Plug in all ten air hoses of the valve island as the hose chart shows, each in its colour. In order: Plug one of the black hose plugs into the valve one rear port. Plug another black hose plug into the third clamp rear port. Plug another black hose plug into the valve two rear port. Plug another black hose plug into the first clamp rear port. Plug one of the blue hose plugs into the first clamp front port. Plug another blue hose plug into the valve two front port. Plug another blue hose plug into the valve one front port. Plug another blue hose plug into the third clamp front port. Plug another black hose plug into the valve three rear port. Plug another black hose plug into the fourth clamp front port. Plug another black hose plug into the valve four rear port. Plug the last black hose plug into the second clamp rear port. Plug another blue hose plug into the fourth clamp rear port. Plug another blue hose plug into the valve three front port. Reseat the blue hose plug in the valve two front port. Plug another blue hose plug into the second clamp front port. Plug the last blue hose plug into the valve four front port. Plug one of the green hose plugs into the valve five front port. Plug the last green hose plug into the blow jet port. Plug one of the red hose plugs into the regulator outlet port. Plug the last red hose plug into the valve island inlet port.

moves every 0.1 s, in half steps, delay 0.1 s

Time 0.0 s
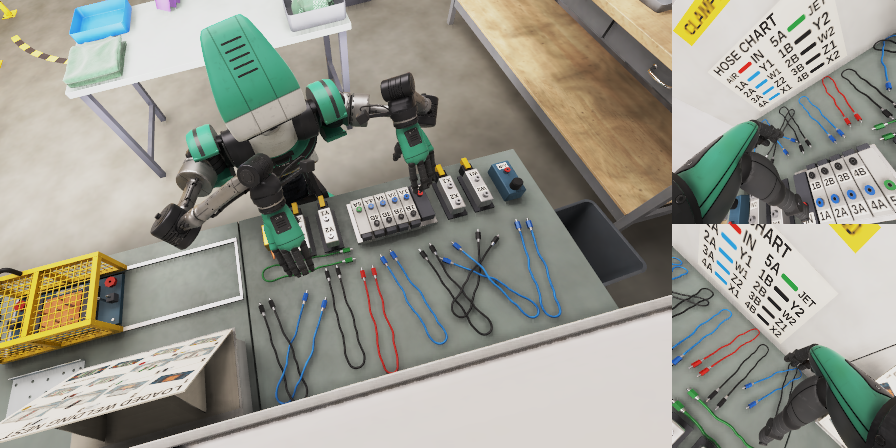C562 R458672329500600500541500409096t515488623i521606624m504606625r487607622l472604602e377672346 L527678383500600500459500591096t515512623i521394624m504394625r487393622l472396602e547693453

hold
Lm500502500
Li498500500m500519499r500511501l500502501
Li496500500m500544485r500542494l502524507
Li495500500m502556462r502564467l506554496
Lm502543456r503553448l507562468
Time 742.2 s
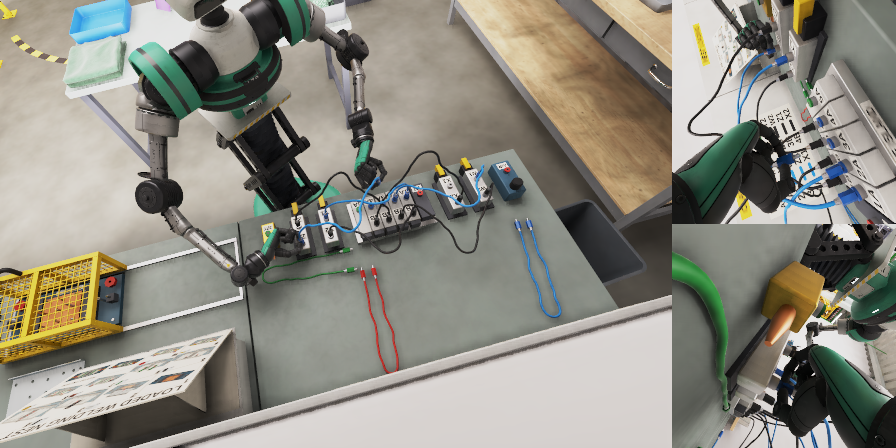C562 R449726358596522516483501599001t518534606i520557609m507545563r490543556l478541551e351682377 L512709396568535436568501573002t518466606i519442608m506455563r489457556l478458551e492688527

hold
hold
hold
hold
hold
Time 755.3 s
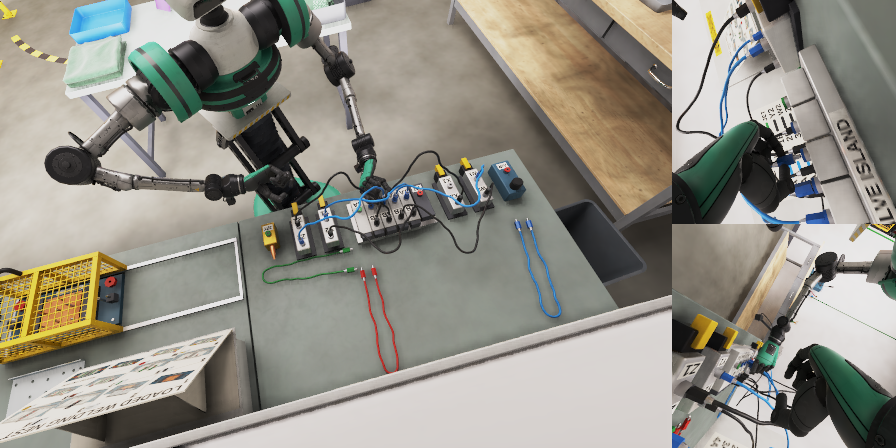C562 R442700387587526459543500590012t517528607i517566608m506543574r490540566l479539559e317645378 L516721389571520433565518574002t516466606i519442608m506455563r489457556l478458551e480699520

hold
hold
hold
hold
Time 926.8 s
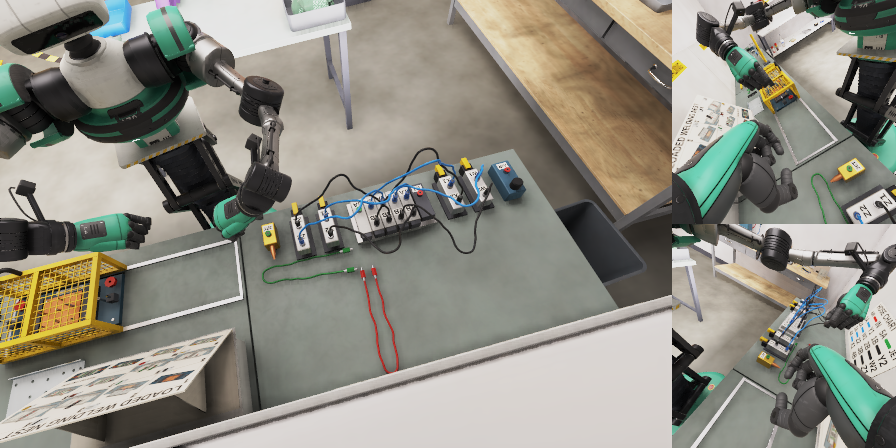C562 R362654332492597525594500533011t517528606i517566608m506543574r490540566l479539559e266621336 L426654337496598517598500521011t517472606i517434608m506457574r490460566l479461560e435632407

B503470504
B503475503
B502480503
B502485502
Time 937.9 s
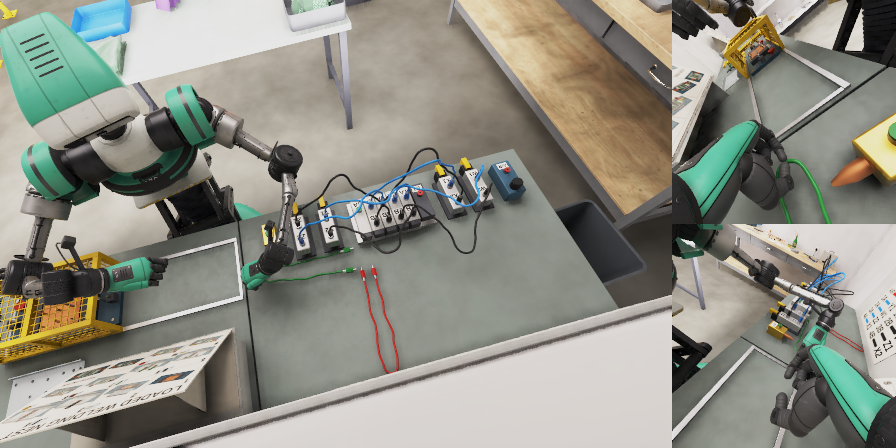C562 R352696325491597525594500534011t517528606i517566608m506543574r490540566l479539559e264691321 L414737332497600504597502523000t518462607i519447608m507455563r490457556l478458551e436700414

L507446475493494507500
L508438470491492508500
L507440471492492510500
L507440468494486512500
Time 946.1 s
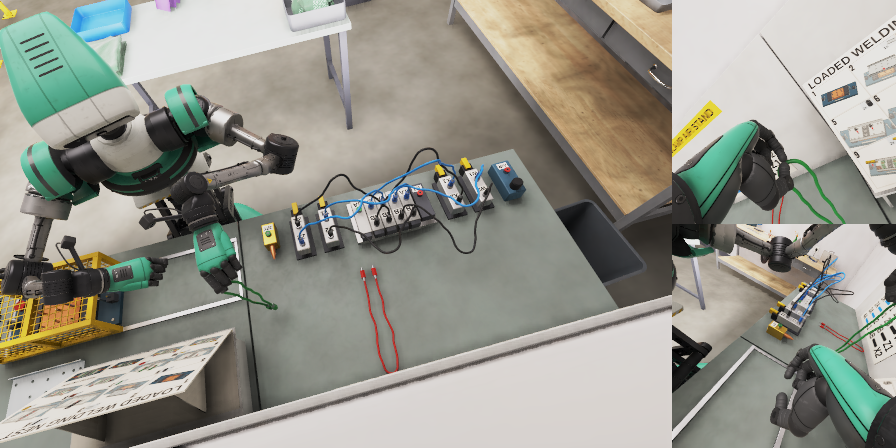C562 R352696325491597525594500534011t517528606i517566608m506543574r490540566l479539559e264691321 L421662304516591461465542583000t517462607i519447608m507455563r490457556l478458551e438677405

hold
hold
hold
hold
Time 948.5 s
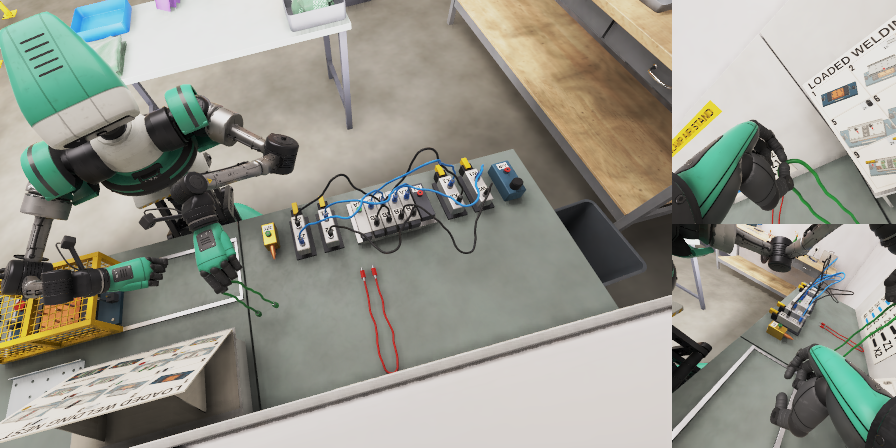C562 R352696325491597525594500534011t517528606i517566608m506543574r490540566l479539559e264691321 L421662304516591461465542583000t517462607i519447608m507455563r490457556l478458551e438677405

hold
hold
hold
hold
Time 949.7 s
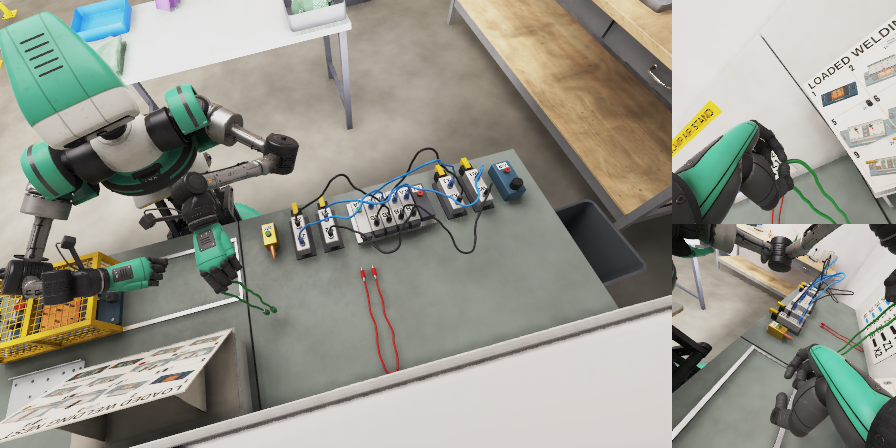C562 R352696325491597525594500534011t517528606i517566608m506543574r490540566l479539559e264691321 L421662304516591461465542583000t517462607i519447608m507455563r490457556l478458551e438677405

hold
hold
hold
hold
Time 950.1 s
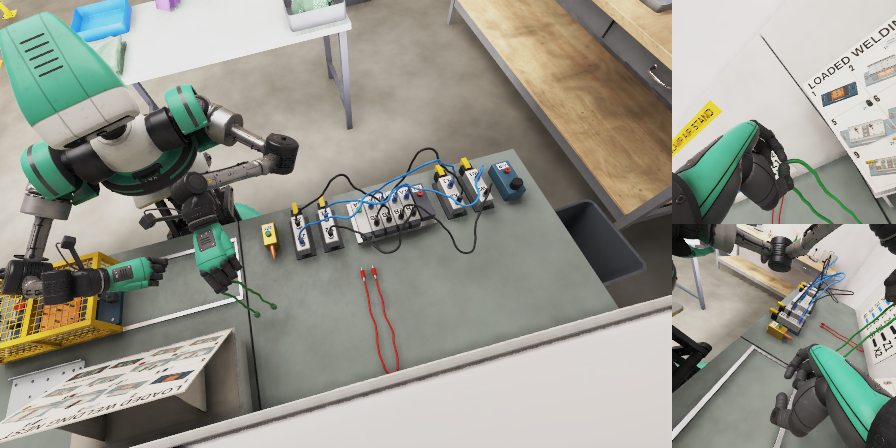C562 R352696325491597525594500534011t517528606i517566608m506543574r490540566l479539559e264691321 L421662304516591461465542583000t517462607i519447608m507455563r490457556l478458551e438677405

hold
L496498512
L493500525
L487500538
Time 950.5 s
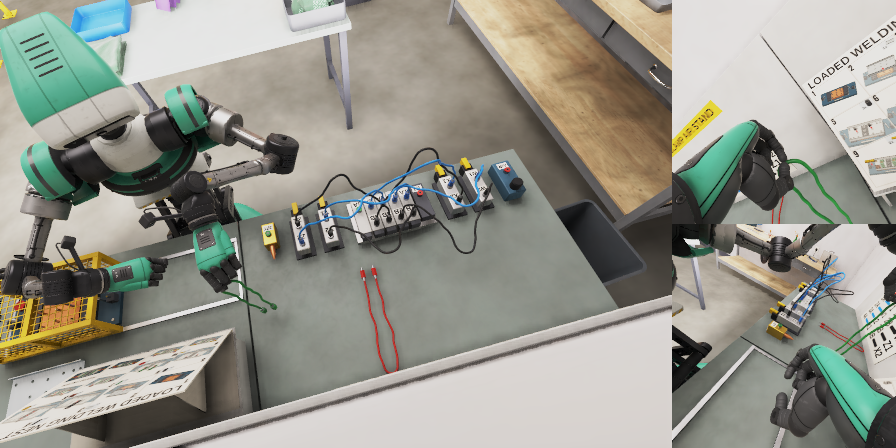C562 R352696325491597525594500534011t517528606i517566608m506543574r490540566l479539559e264691321 L420662306516591461465542583000t517462607i519447608m507455563r490457556l478458551e439678406

L486502546
L484500550
L484500550
L481500550
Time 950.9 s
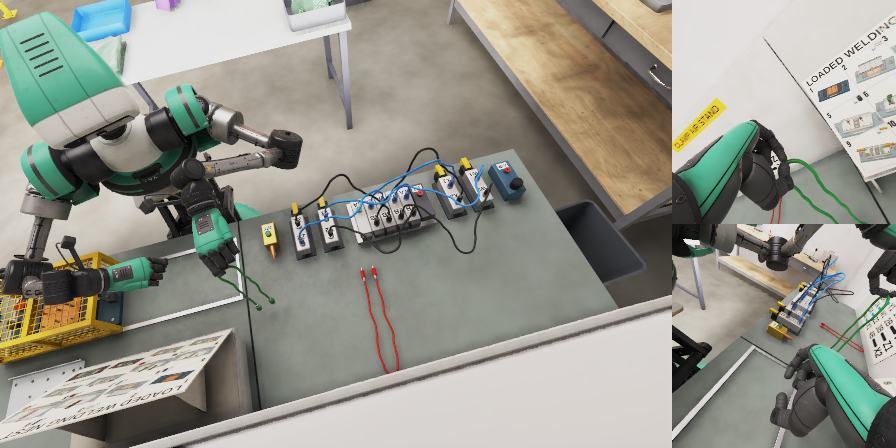C562 R352696325491597525594500534011t517528606i517566608m506543574r490540566l479539559e264691321 L417663315517590461465543583000t517462607i519447608m507455563r490457556l478458551e441679412

L481502550
L481500550
L483500549e512494528
L485500545
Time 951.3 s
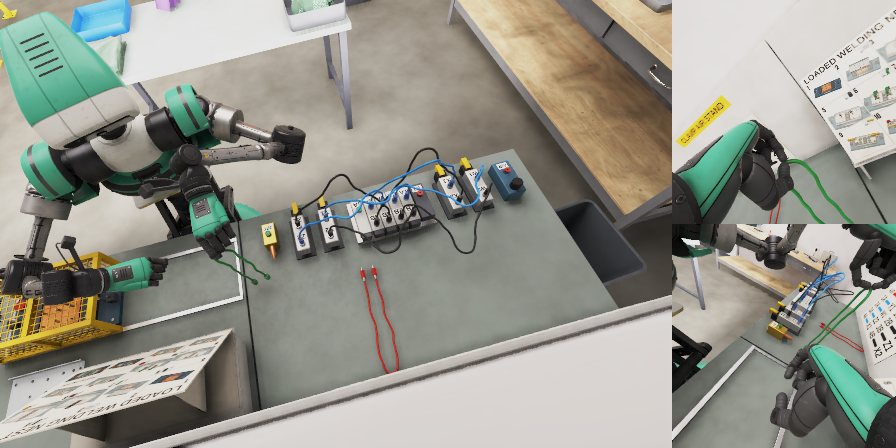C562 R352696325491597525594500534011t517528606i517566608m506543574r490540566l479539559e264691321 L413663325516590460465543583000t517462607i519447608m507455563r490457556l478458551e444679417

L489500537
L489498527
L493500517503502501500
L496500508
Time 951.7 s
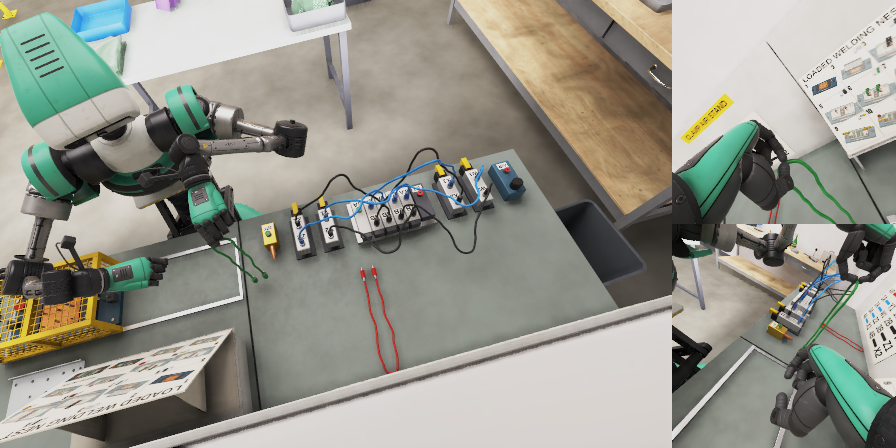C562 R352696325491597525594500534011t517528606i517566608m506543574r490540566l479539559e265691321 L411663331516591461465542584000t517462607i519447608m507455563r490457556l478458551e445679420

L499502503
L502514499
L503526498
L507536493
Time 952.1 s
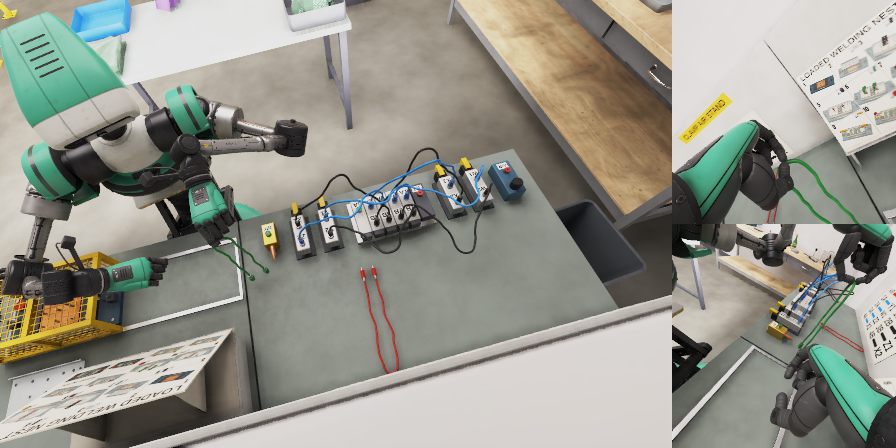C562 R352696325491597525594500534011t517528606i517566608m506543574r490540566l479539559e265691321 L412666331516591461465542584000t517462607i519447608m507455563r490457556l478458551e445680422

L511534485
L515524475
L520514466
L526510453500502500500
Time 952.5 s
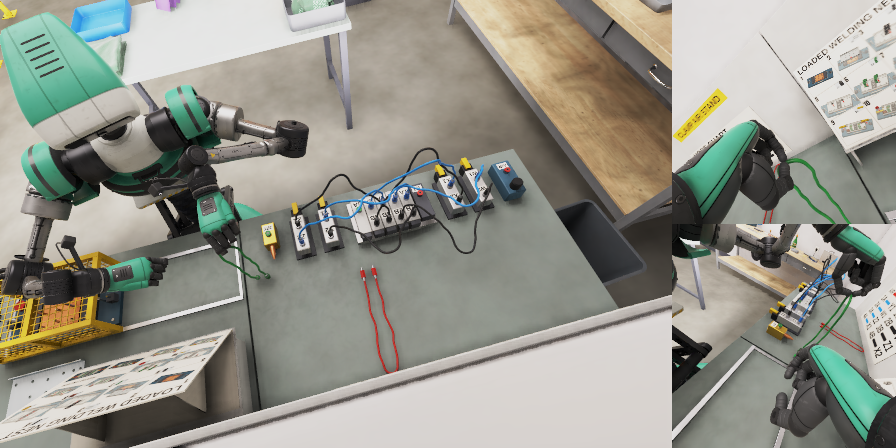C562 R352696325491597525594500534011t517528606i517566608m506543574r490540566l479539559e265691321 L415671326516591462465542584000t517462607i519447608m507455563r490457556l478458551e445682422

L531512442
L532516437
L530518435497502499500
L529518433e489504474
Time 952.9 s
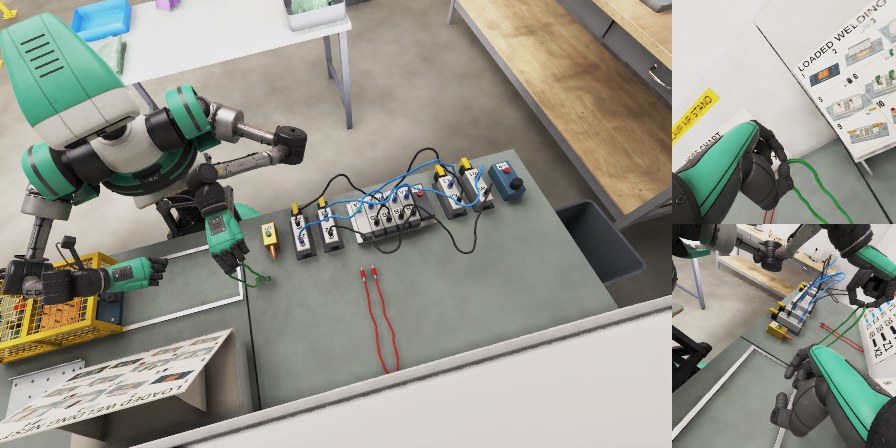C562 R352696325491597524594500534011t517528606i517566608m506543574r490540566l479539559e265691321 L421674314515591462466541585000t517462607i519447608m507455563r490457556l478458551e443684417

L530520435
L529522436
L529528436
L529532436
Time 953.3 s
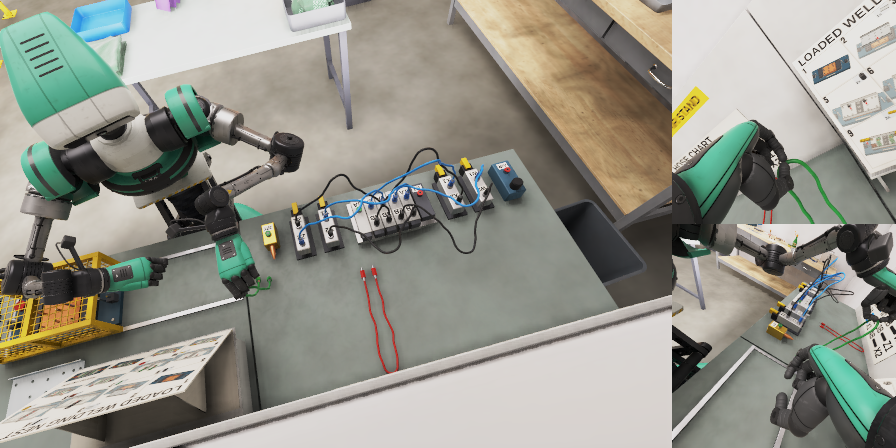C562 R352696325491597524594500534011t517528606i517566608m506543574r490540566l479539559e264691321 L427679301515591461467542585000t517462607i519447608m507455563r490457556l478458551e440685411

L528536439
L529540443
L528542446
L527544447
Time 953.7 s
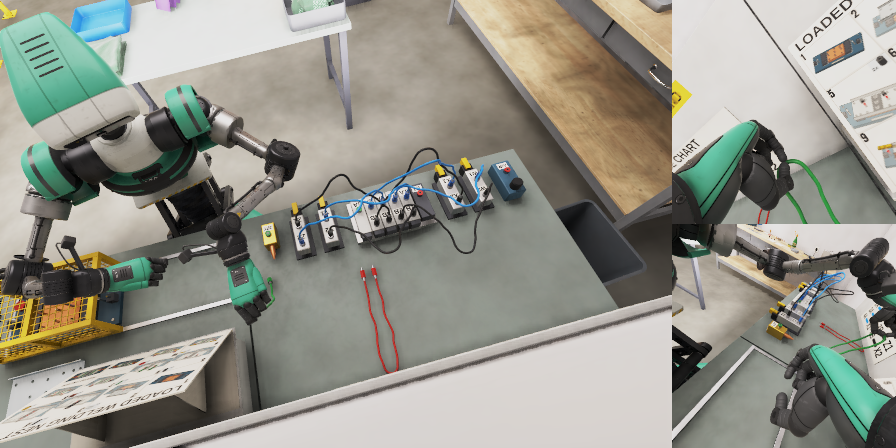C562 R352696325491597524594500534011t517528606i517566608m506543574r490540566l479539559e264691321 L433687289515591461467542585000t517462607i519447608m507455563r490457556l478458551e436688405

L525548448
L523550450
L525552451e482504474
L522554455
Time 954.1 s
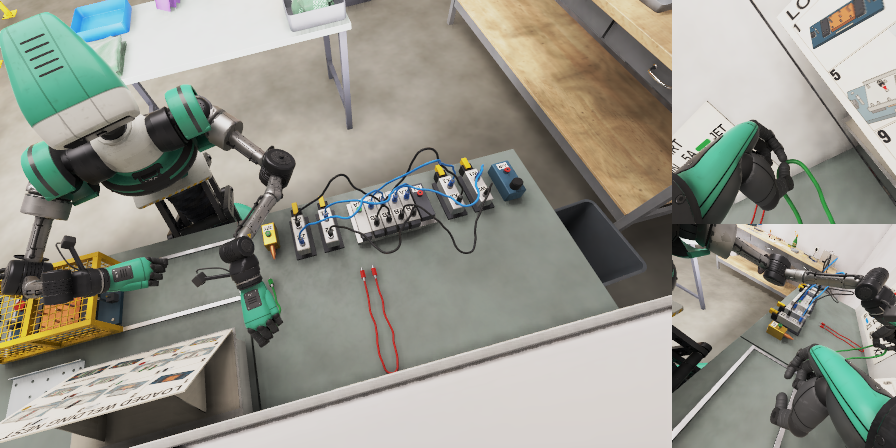C562 R352696325491597524594500534011t517528606i517566608m506543574r490540566l479539559e264691321 L438697279515591461467542585000t517462607i519447608m507455563r490457556l478458551e432689399

L522558458
L519560460
L518562463
L516564467
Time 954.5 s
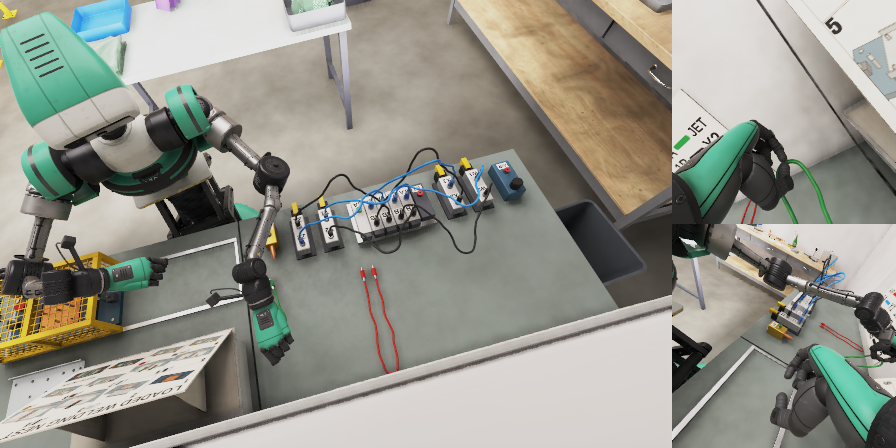C562 R352696325491597524594500534011t517528606i517566608m506543574r490540566l479539559e265691321 L442709271515591461467542585000t517462607i519447608m507455563r490457556l478458551e428691394

L516568470
L512570472
L509570474
L507570478
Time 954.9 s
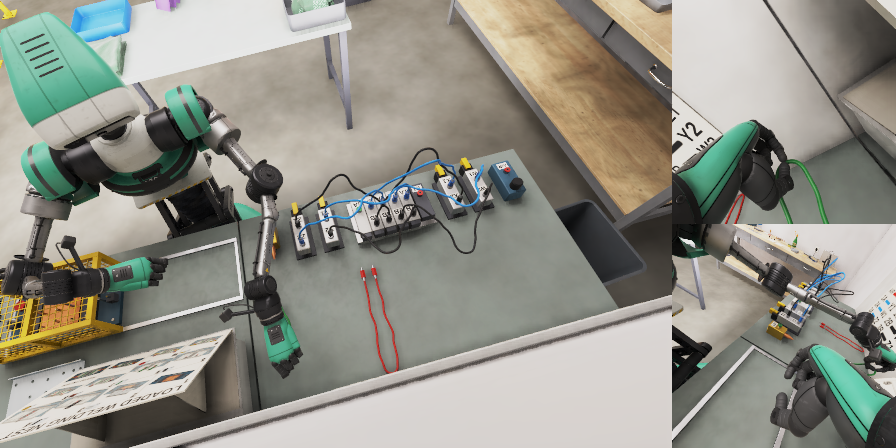C562 R353696325491597524594500534011t517528606i517566608m506543574r490540566l479539559e265691321 L445723265515591461467542585000t517462607i519447608m507455563r490457556l478458551e422694389

L506570484
L505564489
L504554492
L504540495
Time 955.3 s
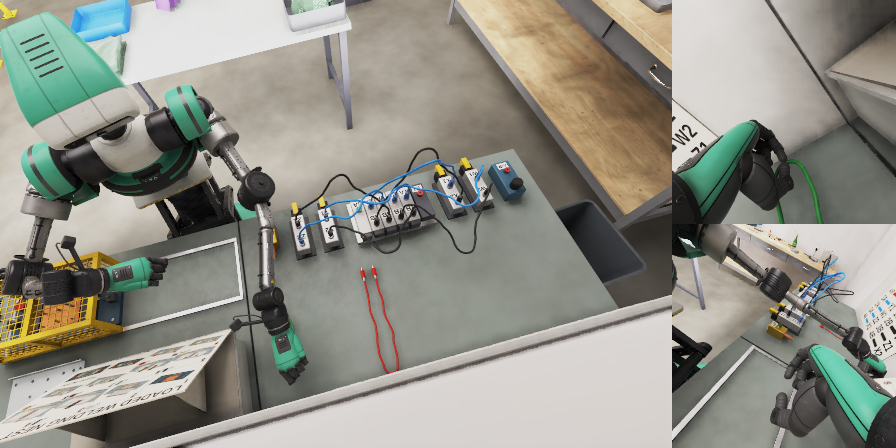C562 R352696325491597524594500534011t517528606i517566608m506543574r490540566l479539559e265691321 L446736262515591461467542584000t517462607i519447608m507455563r490457556l478458551e416696385

L501526497
L500512500
L500504500
hold
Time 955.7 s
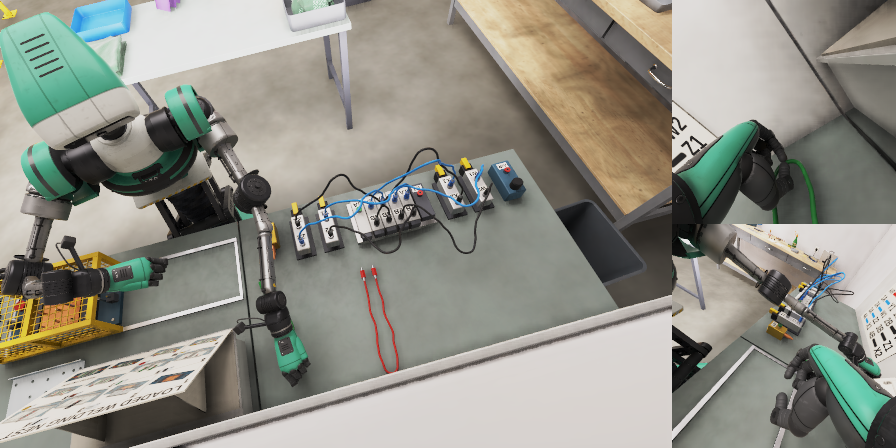C562 R352696325491597525594500534011t517528606i517566608m506543574r490540566l479539559e265691321 L446740262515591461467542584000t517462607i519447608m507455563r490457556l478458551e414696384

L500498500
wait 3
L500502500t502484490i503514490m500500501
L500506500t501494495i501504495m500501505r500502504l500500502
L500506500t501505499i499492499m500501509r500504506l501503505
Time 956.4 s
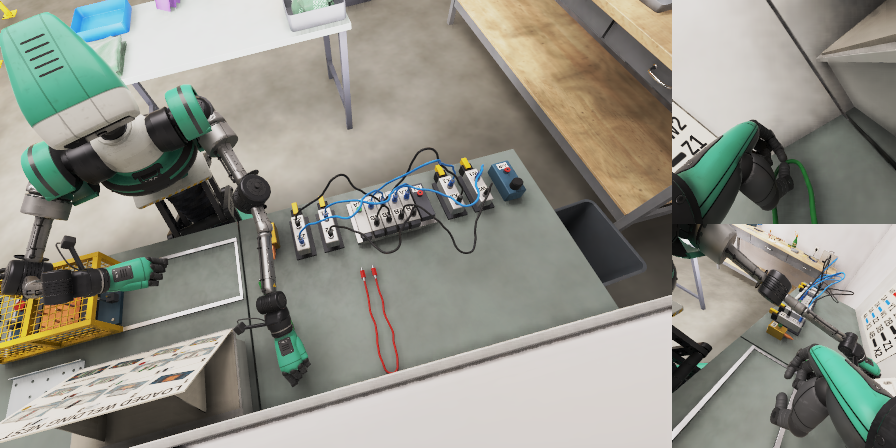C562 R352696325491597525594500534011t517528606i517566608m506543574r490540566l479539559e264691321 L446741262515591461467542584000t517462607i519447608m507456564r490457557l478458551e413696383

Lt500509500i498488500m500499508r500502505l501503507
Lt500511501i498487501m500500507r500500503
L501496502t500507501i499492501r500500502l500500504
L502478506t500502500i500498500m499500501r500500502l500500502
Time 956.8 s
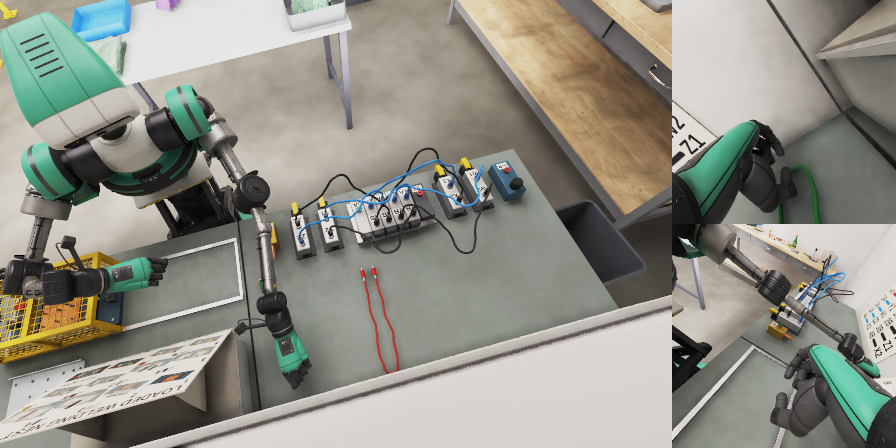C562 R352696325491597525594500534011t517528606i517566608m506543574r490540566l479539559e264691321 L446741262515591461467542584012t517472606i517434608m507456574r490460563l479461558e413696383

L506458513502500499500m499500501r500500502
L507446524504508499500r500500502e547490533
L506450533506516501500r500500502
L504468527506514501500
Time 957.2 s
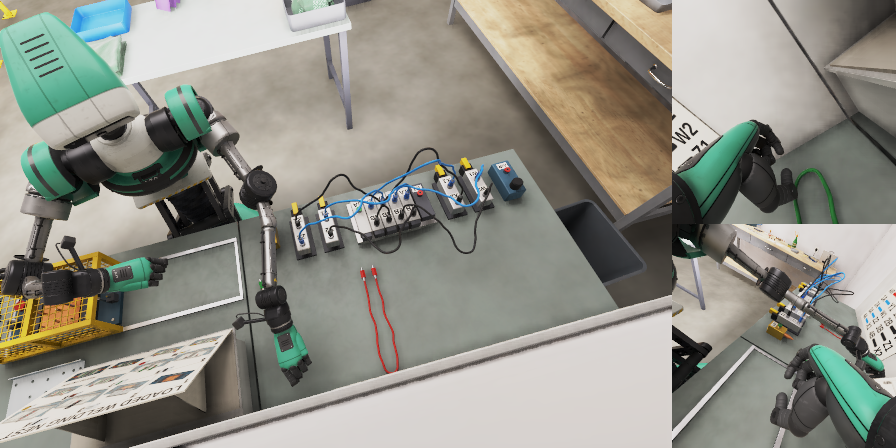C562 R352696325491597525594500534011t517528606i517566608m506543574r490540566l479539559e264691321 L447732266514591462471541587012t517472606i518434608m506456574r490460565l479461559e421695389

L501488512504508502500
L498498501
hold
hold
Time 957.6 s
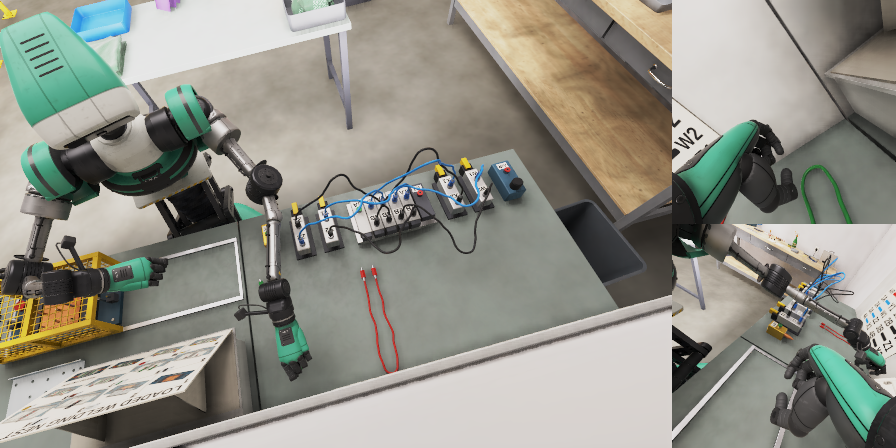C562 R352696325491597525594500534011t517528606i517566608m506543574r490540566l479539559e264691321 L447730267512592463474539588012t517472606i518434608m506456574r490460566l479461559e423694391

L499492523504514502500
L495484545508528502500
L491480560511536502500
L486484561514536503500
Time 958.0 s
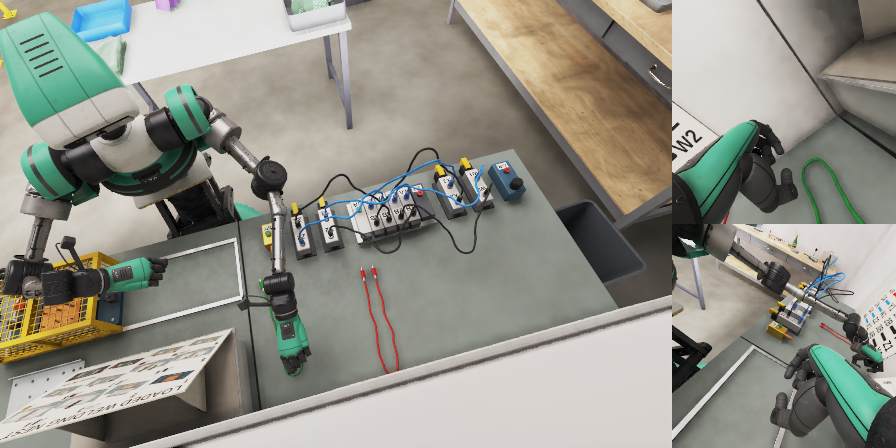C562 R353696325491597525594500534011t517528606i517566608m506543574r490540566l479539559e264691321 L446728274506594466487535593012t517472606i518434608m506456574r490460566l479461559e429694397

L484488557514536503500
L483492553514538503500
L483496549514538503500
L482496544516538501500
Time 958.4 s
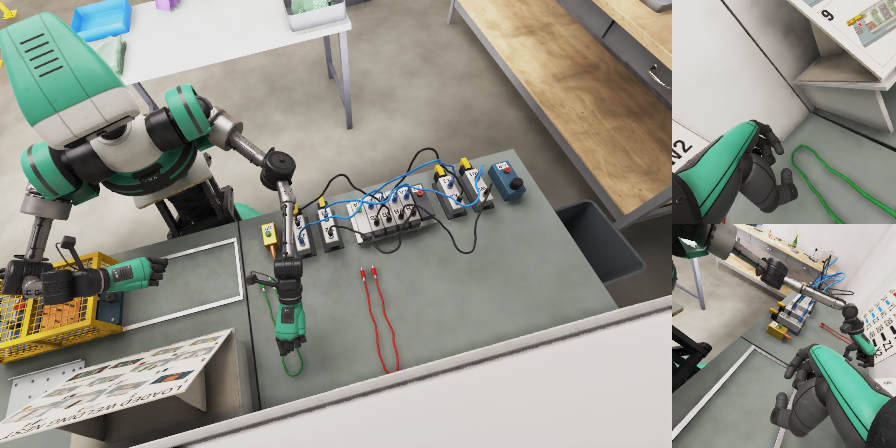C562 R352696325491597525594500534011t517528606i517566608m506543574r490540566l479539559e264691321 L442727285498597474510526596012t517472606i518434608m506456574r490460566l479461559e433694403

L480500541516536501500
L480500538516536501500
L481502535516536501500
L481500533513538501500
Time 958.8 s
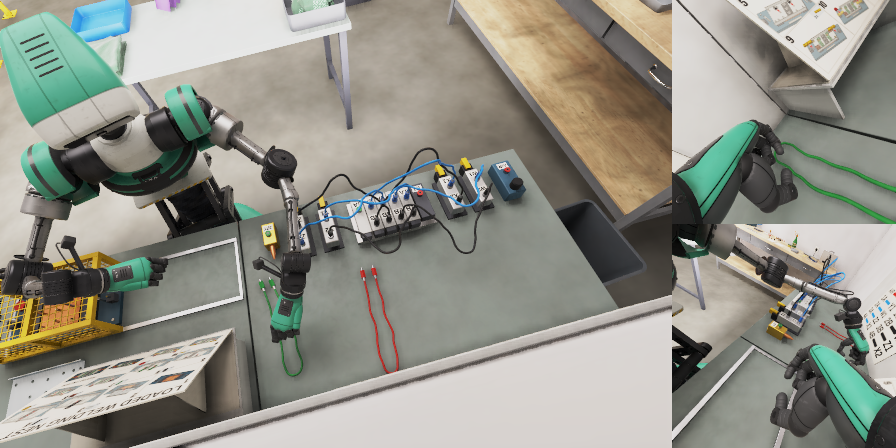C562 R352696325491597525594500534011t517528606i517566608m506543574r490540566l479539559e264691321 L438727294492599486534516593012t517472606i518434608m506456574r490460566l479461559e433692403

L481502533513536501500
L481504535514536500500
L479506536516536501500
L477508538516536501500
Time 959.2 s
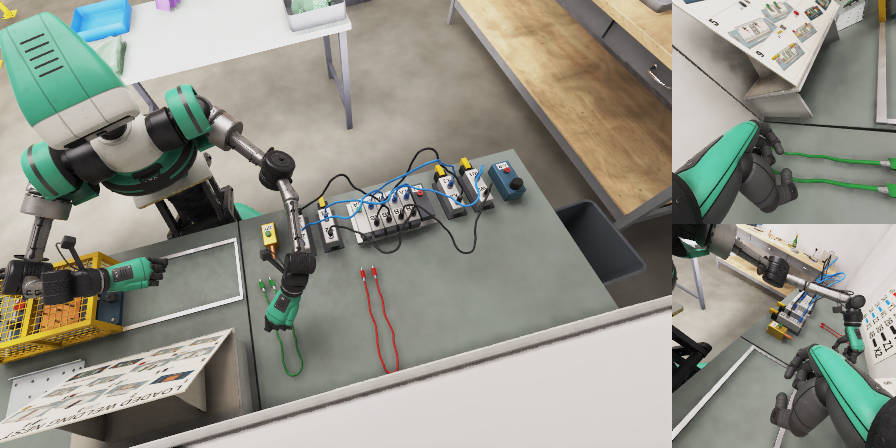C562 R353696325491597525594500534011t517528606i517566608m506543574r490540566l479539559e264691321 L435728300490599495553509584012t517472606i518434608m506456574r490460566l479461559e433691401

L479508539514536500500
L476512543514536500500e498490494
L474518550513534501500
L475526559511532502500
